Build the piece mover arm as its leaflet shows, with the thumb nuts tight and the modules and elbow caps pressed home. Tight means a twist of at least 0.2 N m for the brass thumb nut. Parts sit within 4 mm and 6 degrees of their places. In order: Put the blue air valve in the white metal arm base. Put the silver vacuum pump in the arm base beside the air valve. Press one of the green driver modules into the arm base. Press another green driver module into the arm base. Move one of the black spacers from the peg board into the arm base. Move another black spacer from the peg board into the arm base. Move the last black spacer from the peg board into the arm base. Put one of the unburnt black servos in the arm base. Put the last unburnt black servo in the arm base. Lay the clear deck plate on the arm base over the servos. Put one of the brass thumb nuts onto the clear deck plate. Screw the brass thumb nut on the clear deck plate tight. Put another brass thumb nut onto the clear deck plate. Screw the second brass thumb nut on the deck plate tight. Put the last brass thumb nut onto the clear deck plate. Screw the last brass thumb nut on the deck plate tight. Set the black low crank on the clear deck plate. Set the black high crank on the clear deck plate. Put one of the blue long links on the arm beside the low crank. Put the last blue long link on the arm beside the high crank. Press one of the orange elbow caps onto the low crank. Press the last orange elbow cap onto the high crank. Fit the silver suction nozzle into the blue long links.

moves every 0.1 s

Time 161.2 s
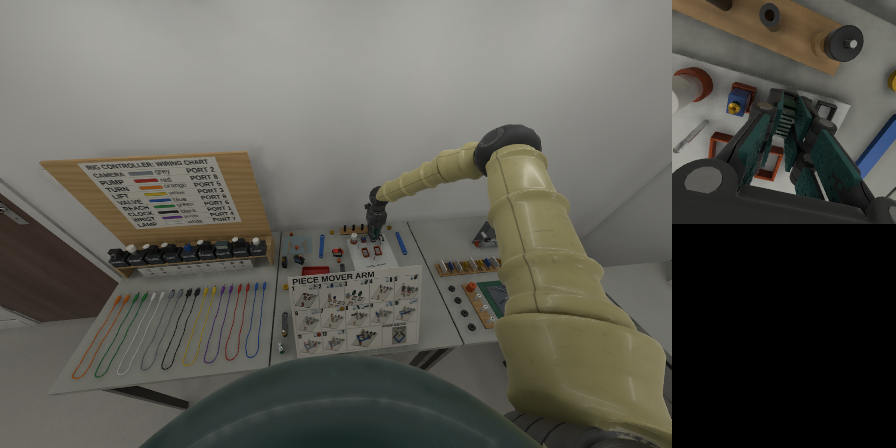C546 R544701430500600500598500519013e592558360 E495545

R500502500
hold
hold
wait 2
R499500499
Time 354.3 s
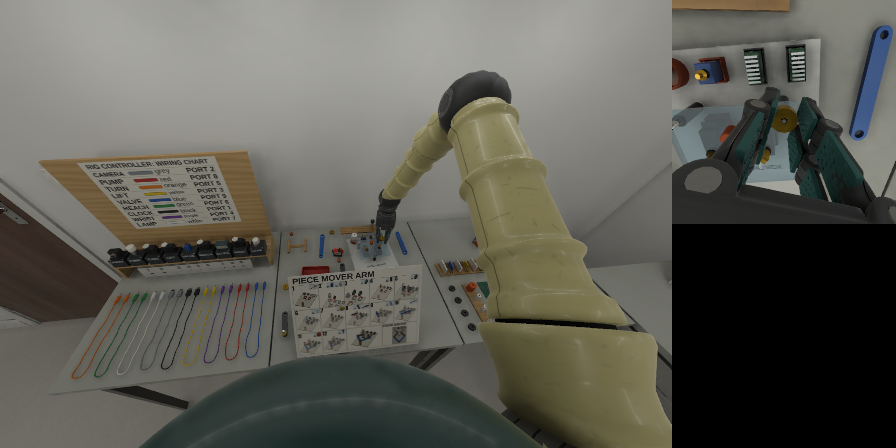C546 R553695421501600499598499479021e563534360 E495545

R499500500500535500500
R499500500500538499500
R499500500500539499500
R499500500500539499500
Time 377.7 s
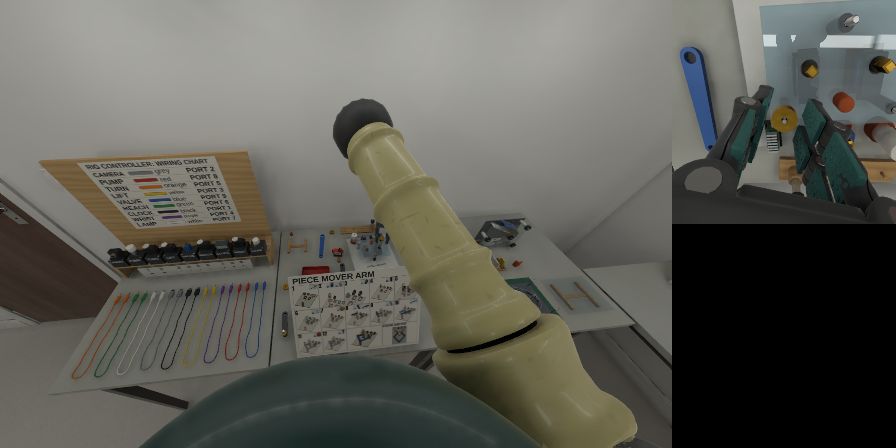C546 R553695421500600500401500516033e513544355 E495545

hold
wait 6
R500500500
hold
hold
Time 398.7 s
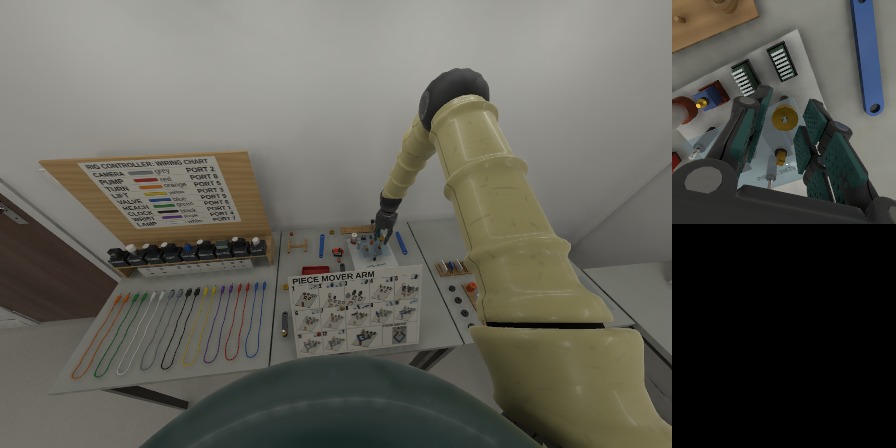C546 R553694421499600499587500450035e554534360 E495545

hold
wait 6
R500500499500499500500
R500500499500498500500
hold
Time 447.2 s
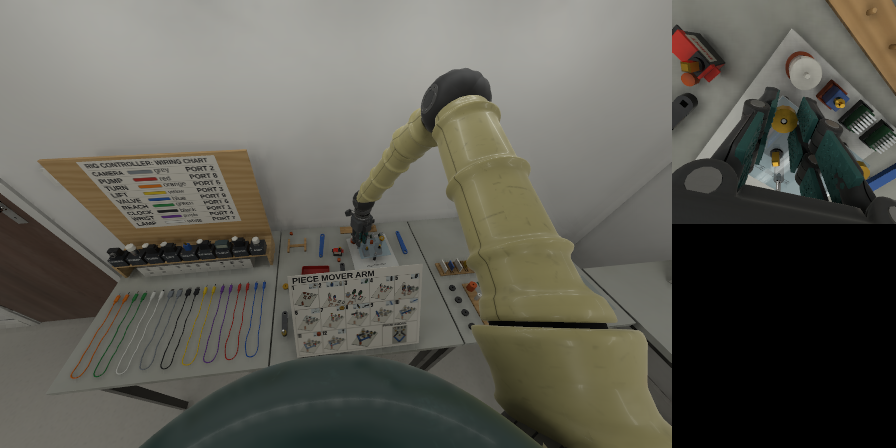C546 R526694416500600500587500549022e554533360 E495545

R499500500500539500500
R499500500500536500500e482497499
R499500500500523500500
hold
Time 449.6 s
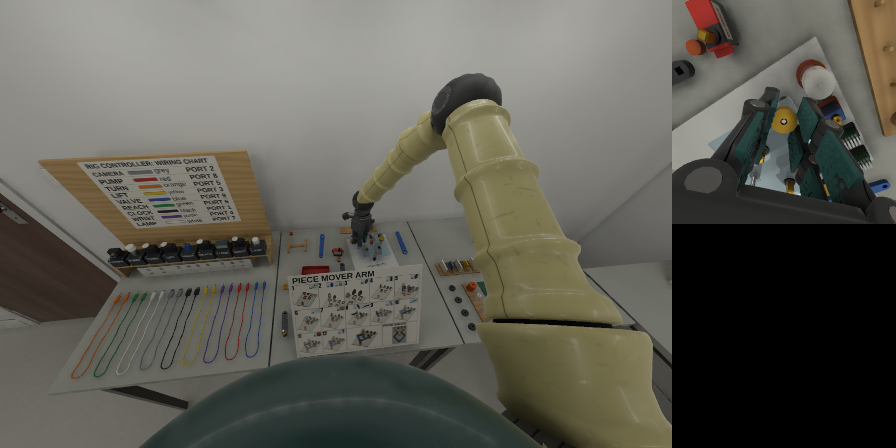C546 R526694416500600500561500580022e561536360 E495545

R500500500500500500493
R500500500500500500504
hold
hold
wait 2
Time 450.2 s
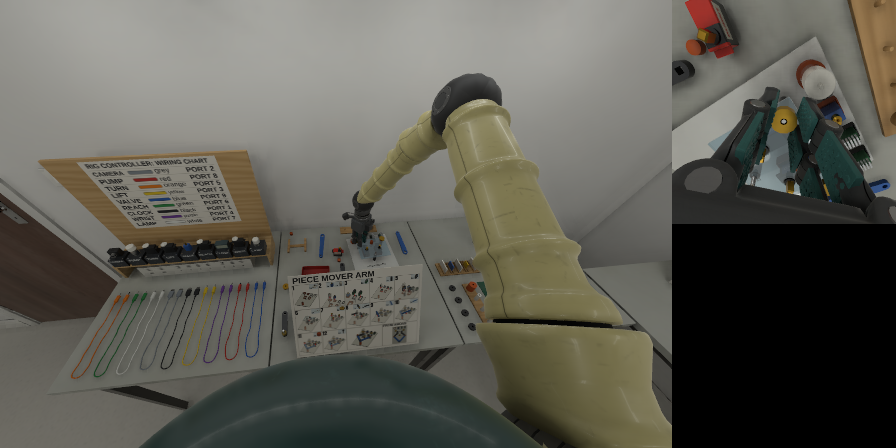C546 R526694416500600500561500580021e561536360 E495545

R500500500500517500500
R500500500500534500500
R500500500500539500500
R500500500500539500500
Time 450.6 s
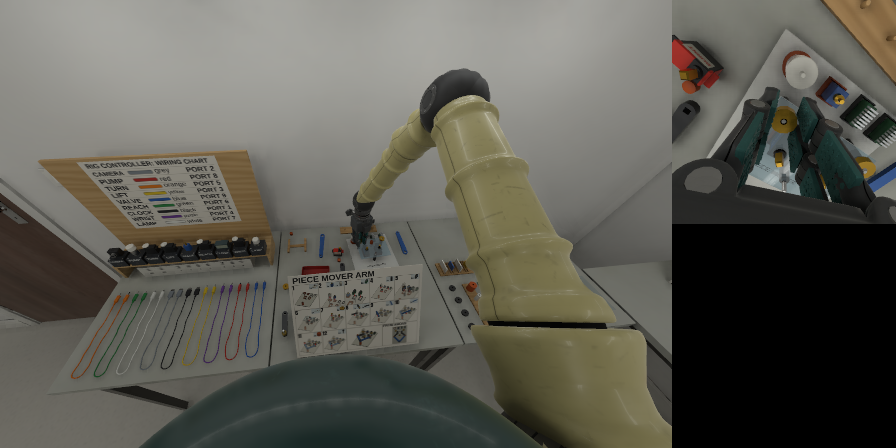C546 R526694416500600500590500543021e555534360 E495545

R500500500500539500500
R500500500500537499500
R500500500500522499500
R500500500500507500500
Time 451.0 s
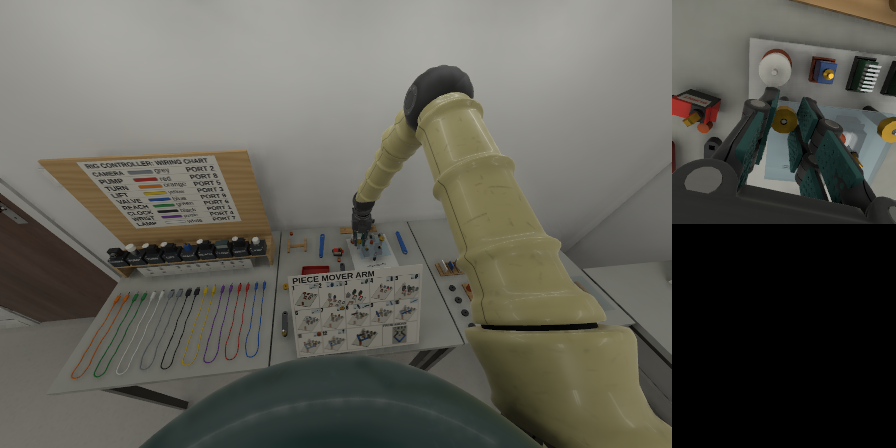C546 R526694416500600500600500501021e547532359 E495545

hold
hold
R500500500500500500514
R500500500500500500509
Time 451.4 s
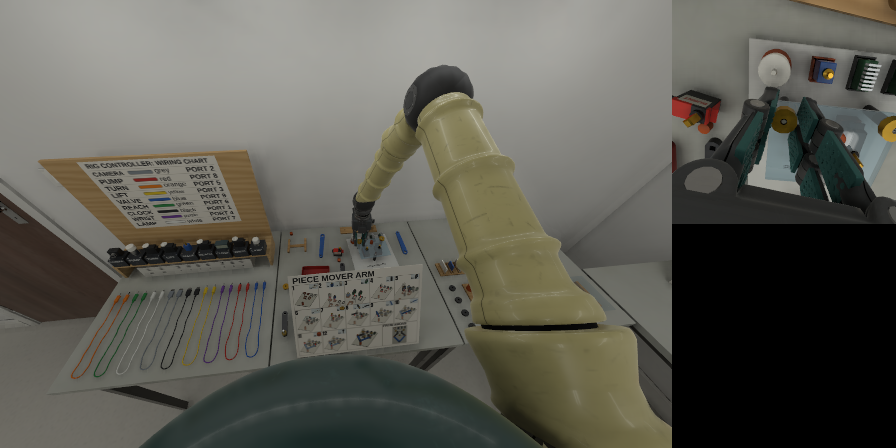C546 R526694416500600500600500501022e546532359 E495545

hold
hold
R500499499500491500500
R499499499500475500500
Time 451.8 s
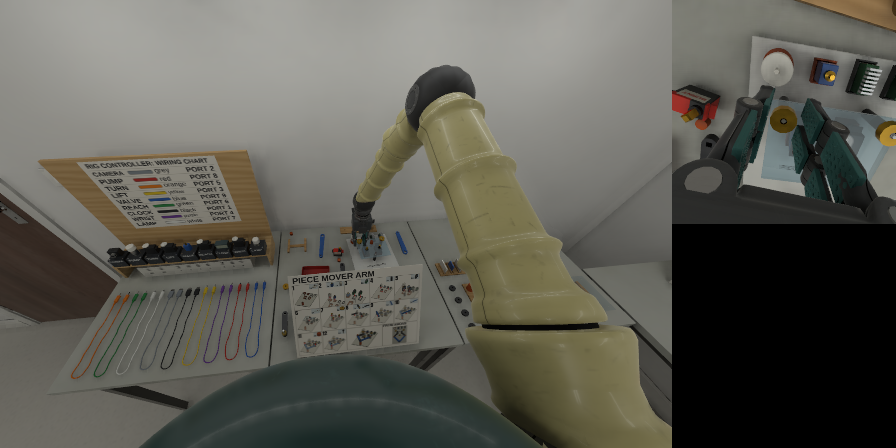C546 R526694416500600500599500512031e547532359 E495545

R500499500500464500500
R500500500500461500500
R499500500500460500500e524506502
R500500500500460500500
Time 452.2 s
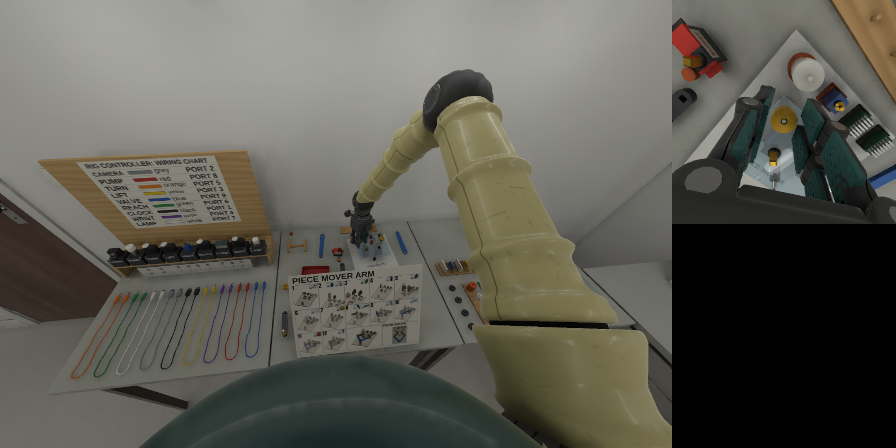C546 R526694416500600500575500566031e556534360 E495545

R501500500500470500500
R500500500500487500500
hold
R499500499500500500500
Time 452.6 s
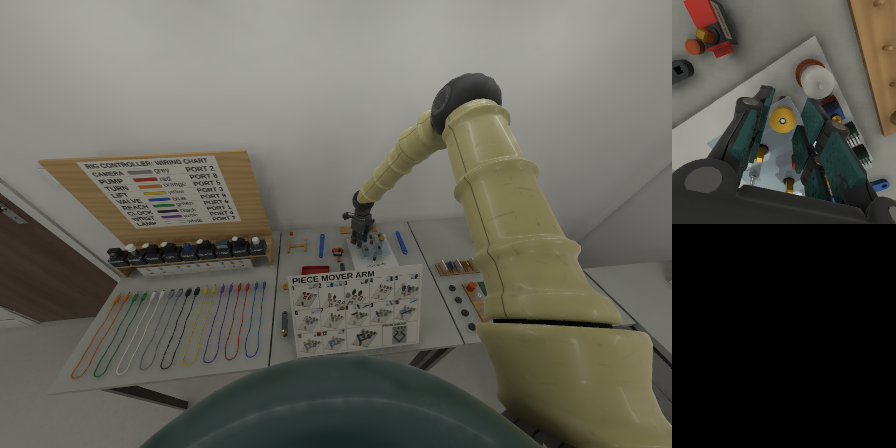C546 R526694416501600500561500580031e561535360 E495545

R500500499500500500486
hold
hold
hold
hold
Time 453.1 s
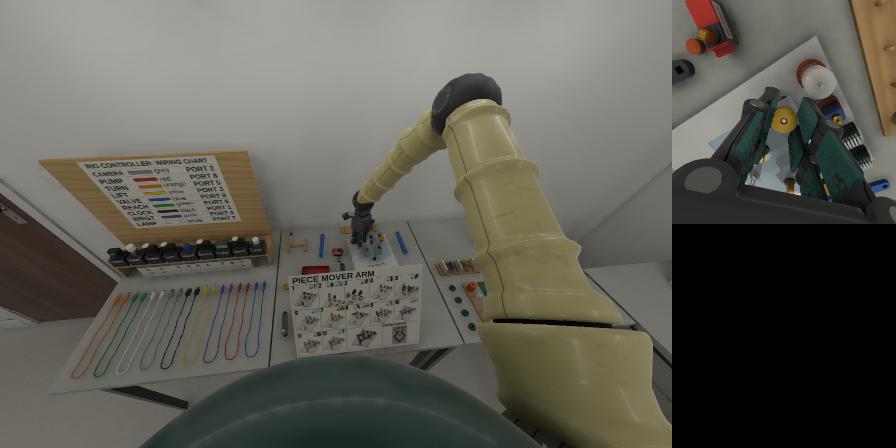C546 R526694416500600500560500580022e561535360 E495545

R500499500500500500492
hold
hold
R500500500500517500504
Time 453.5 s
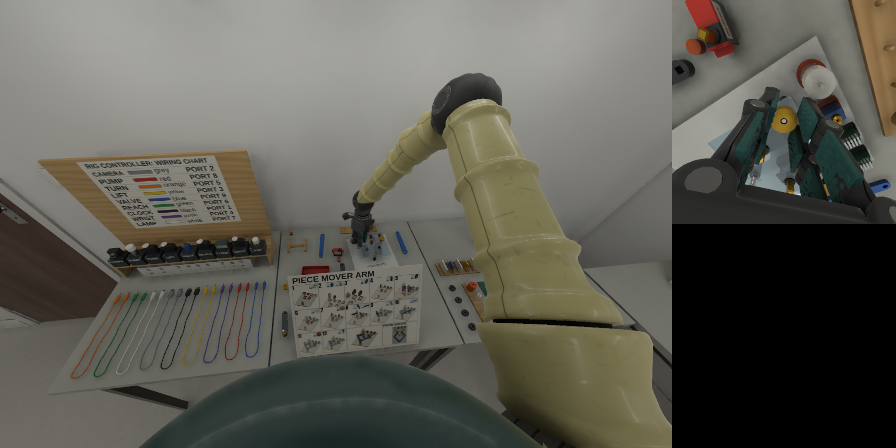C546 R526694416500600499560500580022e561535360 E495545

R500500500500534500500
R499500500500539500500
R499499500500539500500
R500499500500540499500
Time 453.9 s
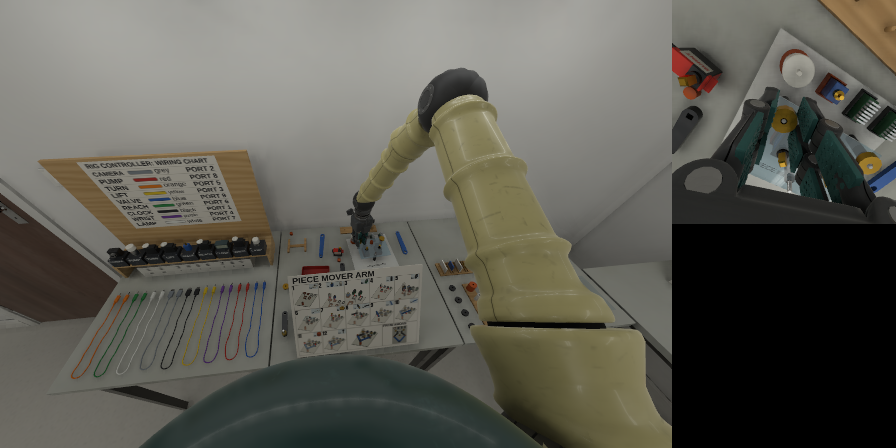C546 R526694416500600499593500536022e552533360 E495545

R500499500500537499500
R500499500500522500500
R500499500500507500500
hold
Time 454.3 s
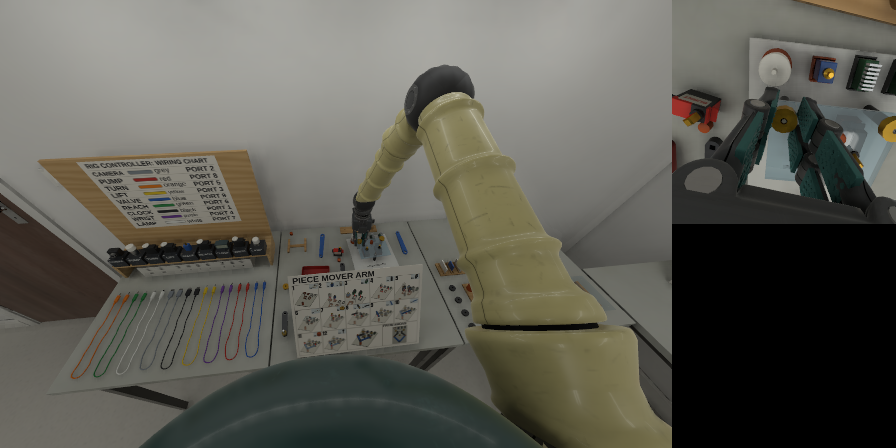C546 R526694416500600499600500501022e546532359 E495545

hold
R500499500500500499515
R500499500500500500509
hold
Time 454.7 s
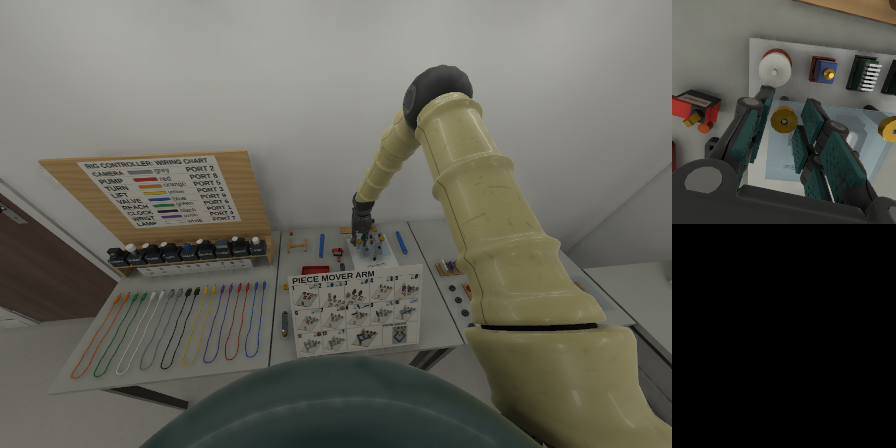C546 R526694416500600499600500501031e546532359 E495545

R500500500
R500500500500491499500
R499500500500475499500e514502502
R499500500500464500500
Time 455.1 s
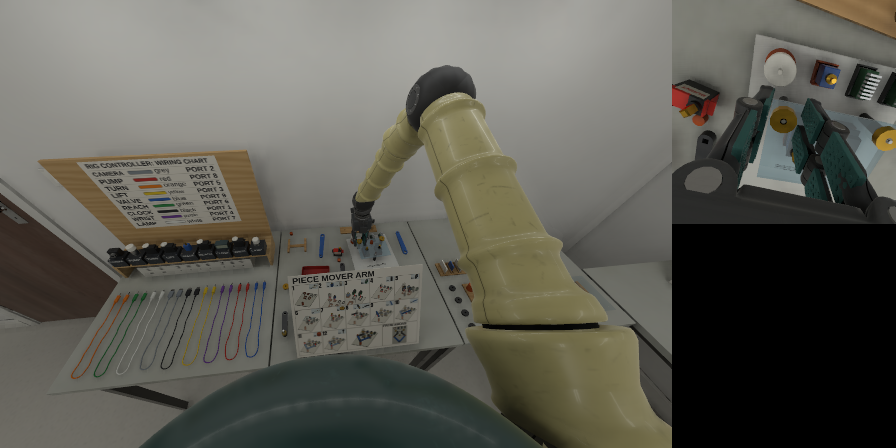C546 R526694416501600499598499519031e549533359 E495545

R501500500500461501500
R500500500500461501500
R499500499500461500500
R499500499500470500500
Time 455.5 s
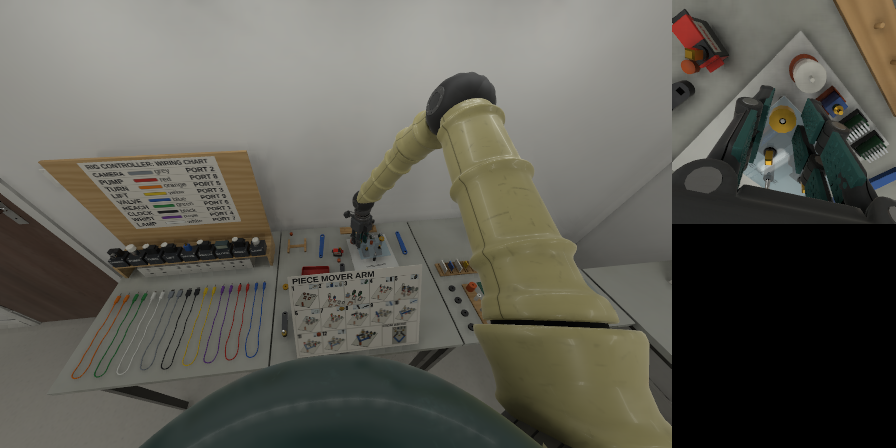C546 R526695416500600499570500572031e559535360 E495545

R499500500500486500500
R500500500
hold
R500499500501500500486
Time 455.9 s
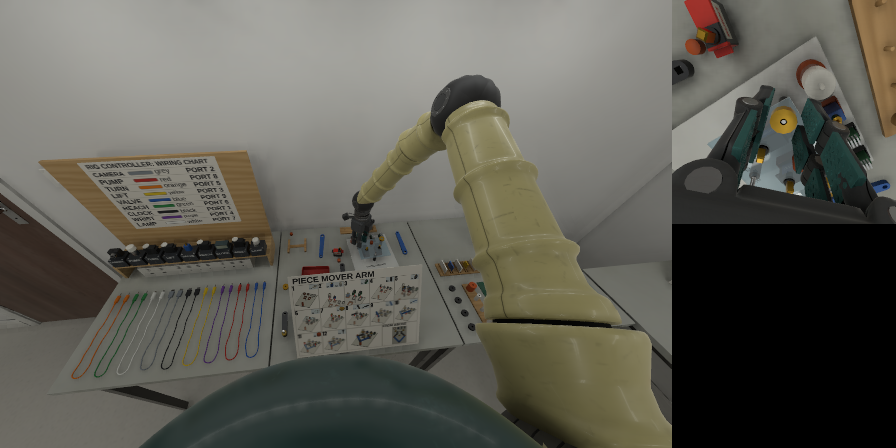C546 R526695416501600499560500580031e561536360 E495545

R500499500
hold
hold
hold
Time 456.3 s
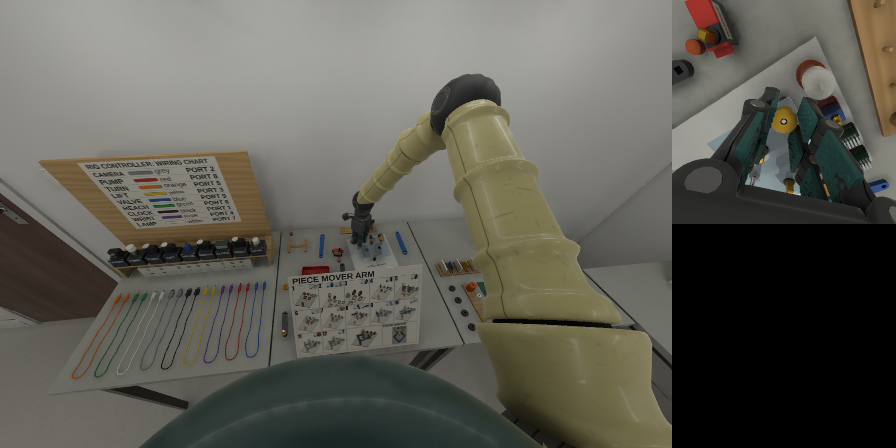C546 R526695416500600500560500580022e560536360 E495545

R500500500500501500493
R500500500500501500504
hold
hold
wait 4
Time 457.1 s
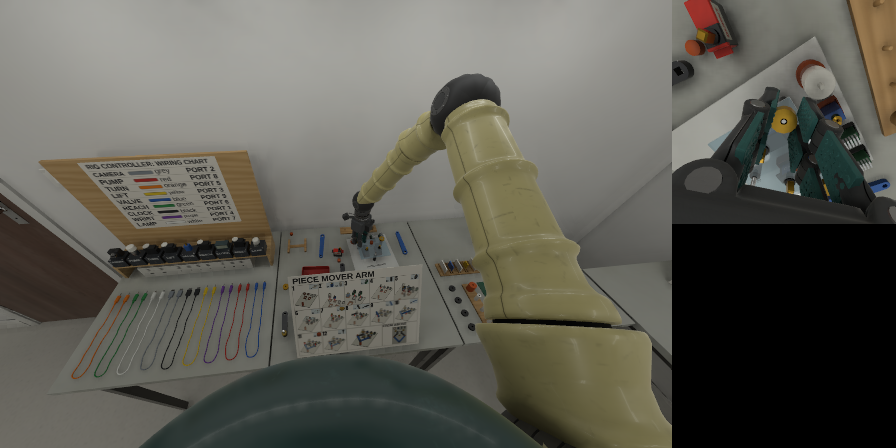C546 R526695416500600500561500579021e560536360 E495545

R500500500500516500500
R500500500500533500500
R500500500500539500500
R500500500500539500500
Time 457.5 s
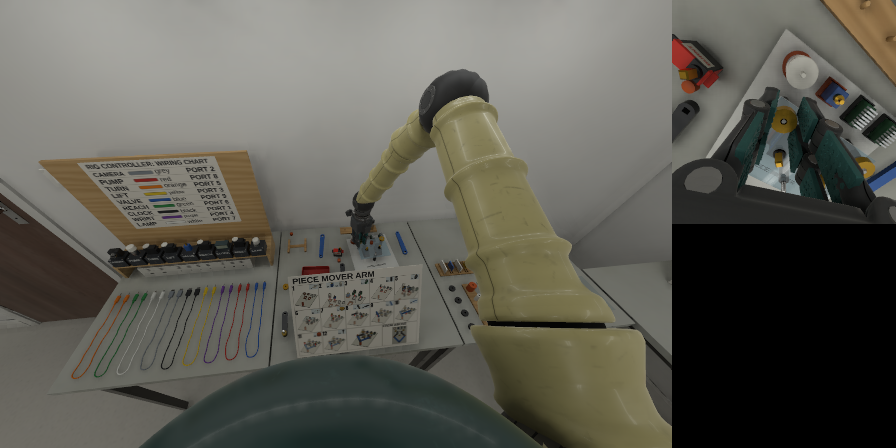C546 R526695416500600500590500543021e554534360 E495545

R500500500500540500500
R500499500500537500500
R500499500500522500500
hold
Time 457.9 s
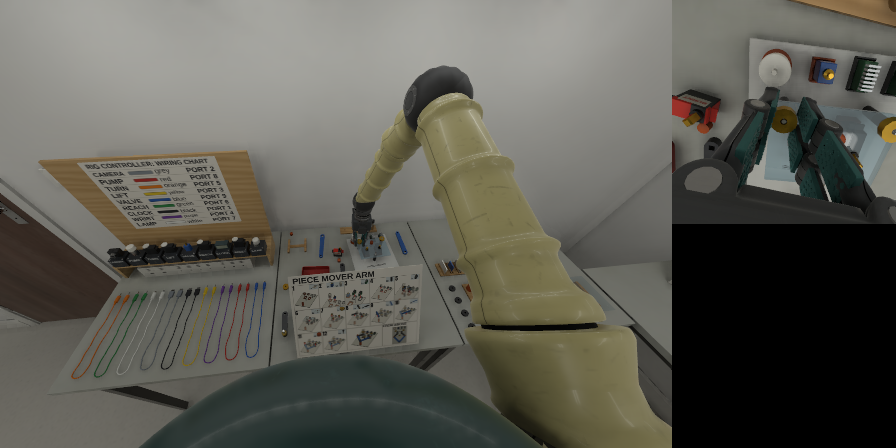C546 R526695416500600500600500501021e546533359 E495545

hold
R500499500500500500515
R500499500500500500509
hold
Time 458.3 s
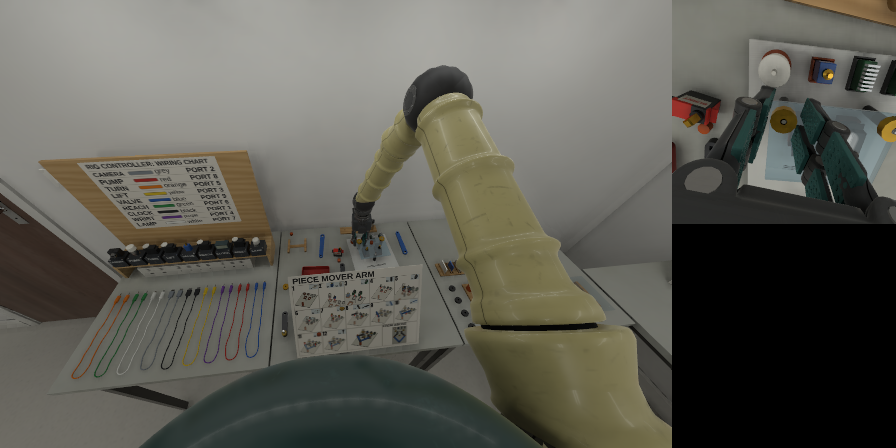C546 R526694416500600500600500501030e546533359 E495545

hold
R499500499500497500500
R499500499500483500500
R500500500500468500500e520504502
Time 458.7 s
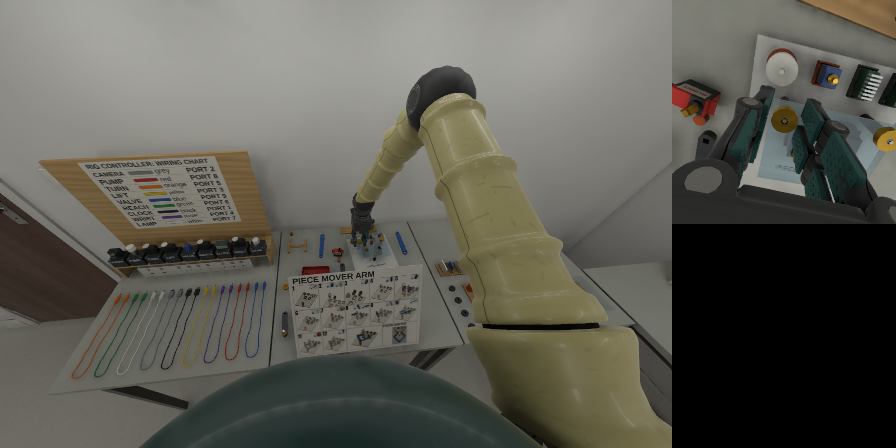C546 R526694416500600500598500519031e548533359 E495545

R500500500500462500500
R501500500500461500500
R500499500500461500500
R499499499500464500500
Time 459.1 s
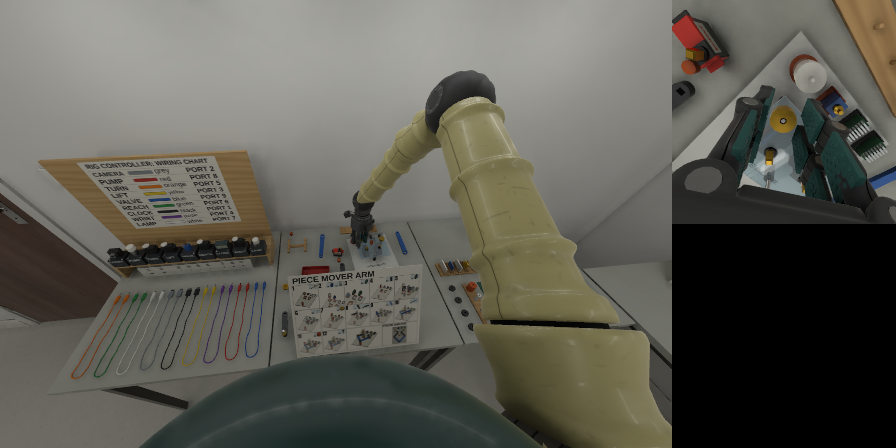C546 R526694416500600500570500571031e557535360 E495545

R500500499500478500500
R500501500500493500500
R499500500500499500500
hold
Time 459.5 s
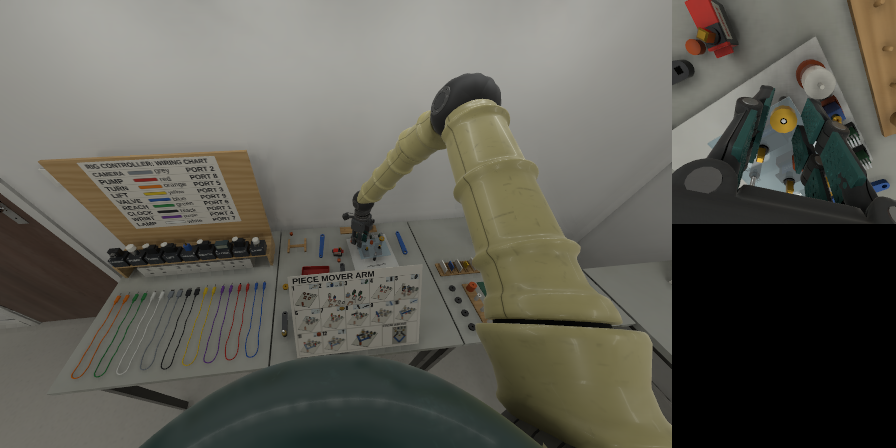C546 R526694416500600500560500580031e560535360 E495545

hold
R500500500500500500486
R500500500
hold
hold
